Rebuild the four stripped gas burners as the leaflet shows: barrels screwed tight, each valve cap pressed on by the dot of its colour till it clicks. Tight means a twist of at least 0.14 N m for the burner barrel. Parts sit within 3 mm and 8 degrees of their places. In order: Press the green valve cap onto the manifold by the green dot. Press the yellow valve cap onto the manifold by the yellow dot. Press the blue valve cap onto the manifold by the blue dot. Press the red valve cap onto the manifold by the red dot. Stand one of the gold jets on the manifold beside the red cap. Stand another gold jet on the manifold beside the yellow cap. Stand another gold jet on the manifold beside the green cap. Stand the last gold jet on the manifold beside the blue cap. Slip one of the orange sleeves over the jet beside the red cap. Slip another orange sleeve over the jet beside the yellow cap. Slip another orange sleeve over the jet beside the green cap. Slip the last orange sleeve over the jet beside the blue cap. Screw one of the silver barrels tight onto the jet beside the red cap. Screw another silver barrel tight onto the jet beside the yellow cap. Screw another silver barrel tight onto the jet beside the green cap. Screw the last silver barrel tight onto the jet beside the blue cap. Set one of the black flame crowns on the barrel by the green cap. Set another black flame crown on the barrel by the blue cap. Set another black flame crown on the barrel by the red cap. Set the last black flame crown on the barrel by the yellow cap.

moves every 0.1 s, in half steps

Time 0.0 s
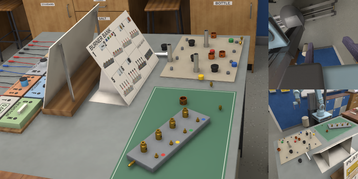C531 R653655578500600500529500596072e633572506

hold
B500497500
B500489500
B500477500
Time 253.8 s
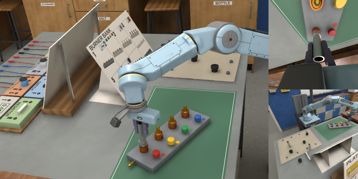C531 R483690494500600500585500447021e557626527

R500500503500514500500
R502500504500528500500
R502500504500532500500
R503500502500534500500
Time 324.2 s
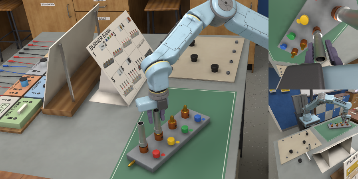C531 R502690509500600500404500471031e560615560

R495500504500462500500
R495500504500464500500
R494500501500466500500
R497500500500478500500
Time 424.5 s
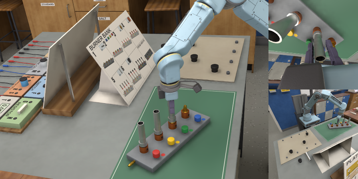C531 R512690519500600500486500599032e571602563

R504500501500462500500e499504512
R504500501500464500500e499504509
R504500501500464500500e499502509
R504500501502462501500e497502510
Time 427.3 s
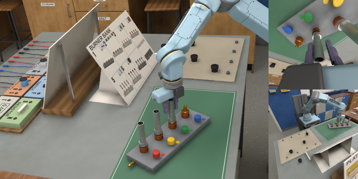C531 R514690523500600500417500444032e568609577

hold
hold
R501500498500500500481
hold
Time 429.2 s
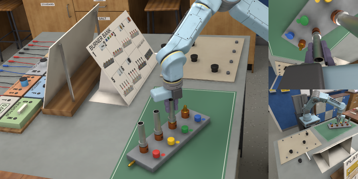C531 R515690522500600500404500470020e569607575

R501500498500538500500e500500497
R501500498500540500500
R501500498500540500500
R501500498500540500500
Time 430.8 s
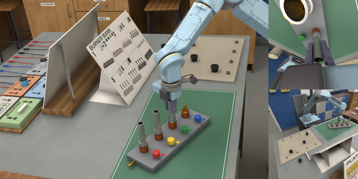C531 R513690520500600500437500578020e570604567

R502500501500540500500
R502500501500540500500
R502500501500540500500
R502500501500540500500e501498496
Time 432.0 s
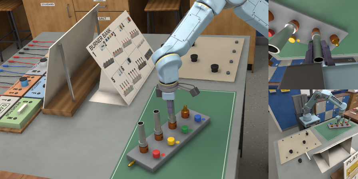C531 R511690520500600500521500598020e571602561

R500500500500540500500
R502500501500540500500
R502500501500540500500
R502500501500540500500
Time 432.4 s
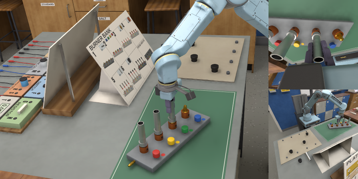C531 R510690520500600500549500587020e571601559

R502500501500540500500
R502500501500540500500e501498496
R500500500500540500500
R500500500500540500500
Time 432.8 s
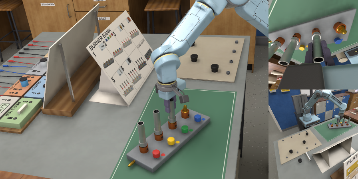C531 R510690521500600500570500571020e572600558

R501500498500540500500
R500500500500540500500
R500500500500538500500
R500500500500538500500
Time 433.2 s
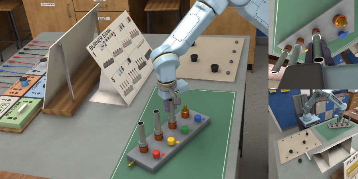C531 R509690522500600500590500545020e572599555

R500500500500540500500
R502500501500540500500
R502500501500538500500
R502500501500538500500e502498497
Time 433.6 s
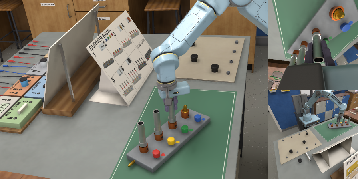C531 R509690523500600500599500516020e573598553

R502500501500540500500
R503500500500540500500
R503500500500540500500
R503500500500538500500
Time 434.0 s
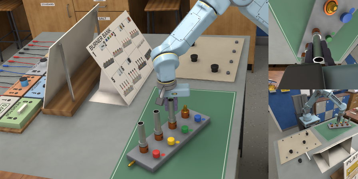C531 R509690523500600500599500486020e574598552

R503500500500538500500
R503500500500540500500
R503500500500540500500
R503500500500538500500
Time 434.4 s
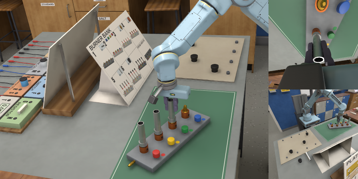C531 R510690524500600500592500461020e575597549

R503500500500538500500
R503500500500538500500
R503500500500540500500
R503500500500538500500e502498497
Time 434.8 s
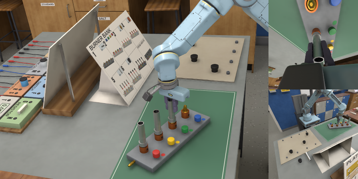C531 R510690524500600500577500436020e576596547

R501500498500538500500
R501500498500540500500
R501500498500540500500
R501500498500540500500
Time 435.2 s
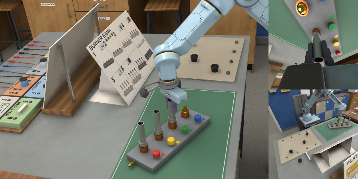C531 R511690525500600500551500414020e576595545

R501500498500536500500
R500500497500522500500
hold
R497500498
hold
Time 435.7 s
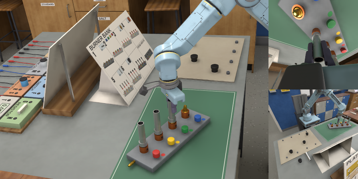C531 R512690525500600500539500408020e577595544

R497500498500500500515
R497500498500500500511
hold
hold
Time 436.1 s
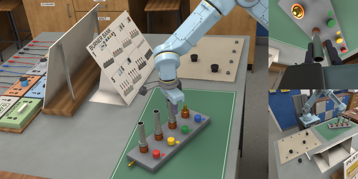C531 R511690525500600500539500408031e577595544

R500500500500498500500
R499500502500492500500
R498500503500482500500
R496500502500472500500
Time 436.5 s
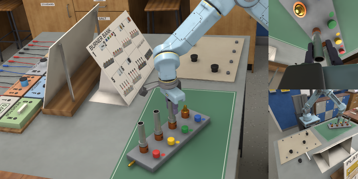C531 R511690525500600500547500412031e577595544

R494500501500466500500
R496500499500462500500
R497500498500462500500
R497500498500462500500
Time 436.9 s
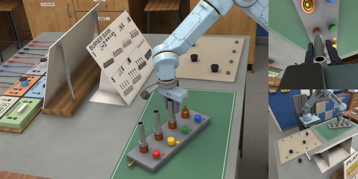C531 R510690525500600500570500429031e576596546

R497500498500462500500
R497500498500462500500e493504517
R498500496500462500500
R498500496500462500500
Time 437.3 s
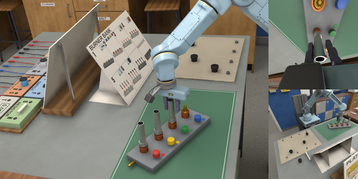C531 R509690524500600500586500449031e575597549

R498500496500462500500
R495500497500462500500
R495500497500462500500
R498500496500462500500
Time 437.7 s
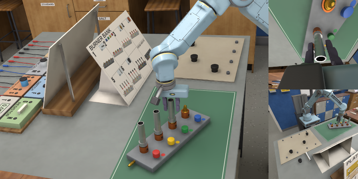C531 R508690523500600500598500480031e573598551

R501500496500462500500
R501500496500462500500
R501500496500462500500
R499500494500462500500
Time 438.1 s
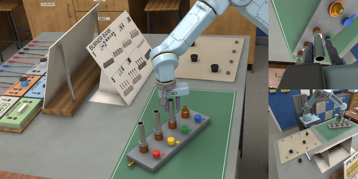C531 R509690522500600500600500506031e573598552

R501502496500462500500
R501502496500462500500e494508515
R500500497500462500500
R500500497500462500500
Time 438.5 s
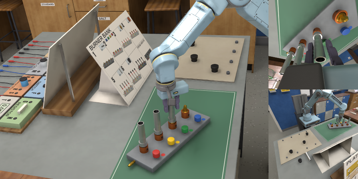C531 R508690522500600500594500534031e572600555

R502500494500462500500
R503502495500462500500
R503500495500462500500
R503500495500464500500
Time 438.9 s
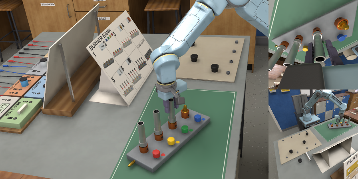C531 R509690520500600500578500563031e571600556

R503500495501464498500
R502500497501462498500
R502500497500460500500
R505500496500462500500
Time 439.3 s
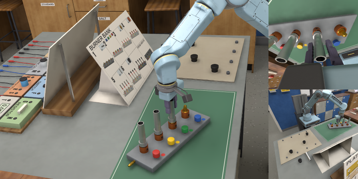C531 R510690520500600500556500583031e571601558

R505500496500464500500
R504500498500462500500e497504515
R504498498500462500500
R504500498500462500500
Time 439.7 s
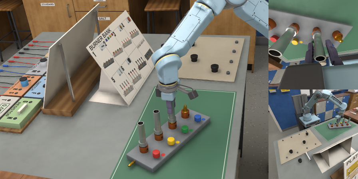C531 R511690519500600500530500595031e570601560

R504500498500462500500
R504500498500462500500
R504500501500462500500
R506500499500462500500
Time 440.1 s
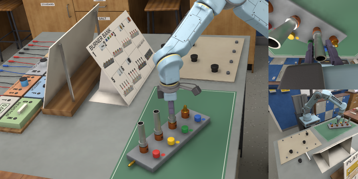C531 R512690519500600500501500600031e570602562

R506500499500462500500
R504500501500462500500
R503500500500462500500
R504500501500462500500e497508515
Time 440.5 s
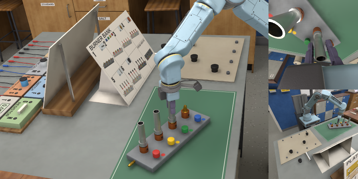C531 R513690519500600500475500597031e570602563

R506500502500462500500
R505500503500462500500
R504500501500462500500
R504500501500464500500
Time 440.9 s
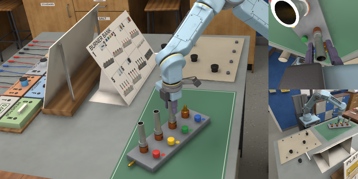C531 R514690519500600500448500586031e570603566

R503500502500462500500
R503500502500462500500
R503500502498462499500
R504500505498462499500
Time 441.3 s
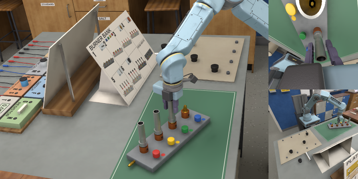C531 R515690520500600500424500564031e570604568

R504502505500462500500
R502502504500462500500
R502500504500462500500e497508515
R502500504500462500500
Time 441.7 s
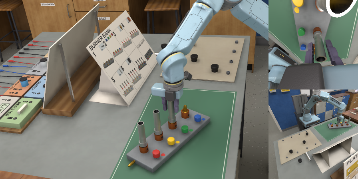C531 R515690521500600500408500540031e570605571

R502500504500462500500
R502500504500462500500
R502500504500462500500
R502500504500462500500
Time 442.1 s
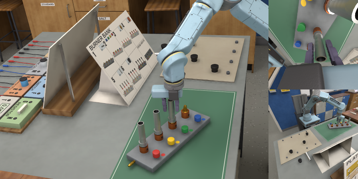C531 R516690521500600500401500511031e569606573

R501500506500462500500
R500500507500462500500
R499500504500462500500
R498500503500462500500e498508513
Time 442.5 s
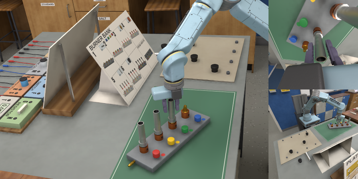C531 R516690522500600500401500485031e569606574

R499498504500462500500e497510515
R498498503500464500500
R496500502500462500500
R494502501500462500500
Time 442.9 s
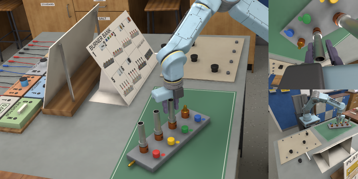C531 R515690523500600500410500457031e569608576

R495502504500464500500
R496500502500478500500
hold
hold
R500500500500500500481
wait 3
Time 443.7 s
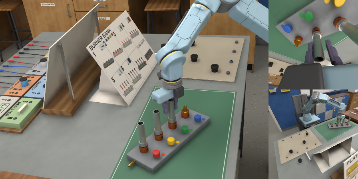C531 R514690524500600500418500443031e568609577

hold
hold
hold
hold
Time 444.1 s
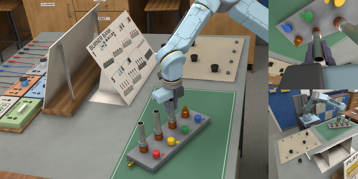C531 R514690524500600500418500443022e568609577

hold
hold
R501500498500516500500
R502500497500534500500
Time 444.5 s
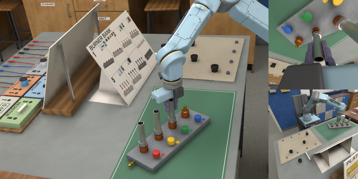C531 R514690523500600500415500447021e568609577

R502500497500540500500
R502500497500538500500
R501500496500538500500e500498497
R501500496500540500500
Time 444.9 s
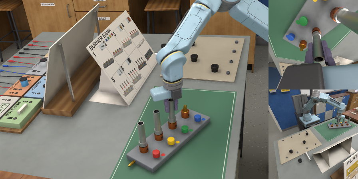C531 R515690523500600500403500474021e568608575

R501500496500538500500
R502500497500538500500
R501500496500540500500
R501500496500540500500
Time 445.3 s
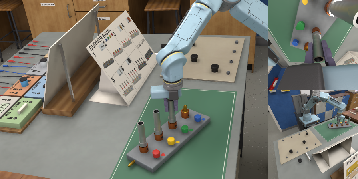C531 R515690522500600500400500504021e569606573

R501500496500538500500
R501500496500538500500
R500500497500538500500
R500500497500538500500e500500497
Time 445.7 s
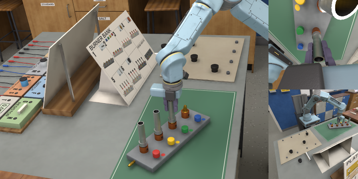C531 R514690521500600500407500536021e569605571

R500500497500538500500
R500500497500540500500
R500500497500540500500
R498500499500538500500
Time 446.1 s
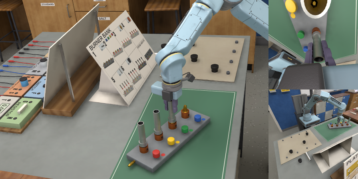C531 R514690520500600500422500562021e569605570

R498500499500540500500
R498500499500540500500
R498500499500540500500
R498500499500538500500
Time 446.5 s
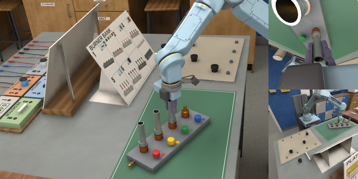C531 R513690520500600500444500583021e570604567

R498500499500538500500
R498500499500538500500e501500496
R498500499500540500500
R498500499500540500500
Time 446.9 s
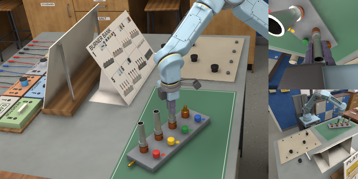C531 R512690520500600500470500595021e570603565

R498500499500540500500
R498500499500538500500
R498500499500538500500
R497500500500540500500
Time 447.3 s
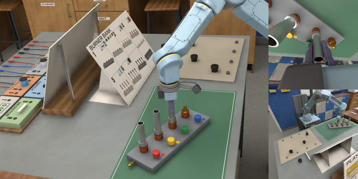C531 R512690520500600500500500600021e570602563

R497500500500538500500
R499500502500538500500
R499500502500540500500
R499500502500538500500e500498497
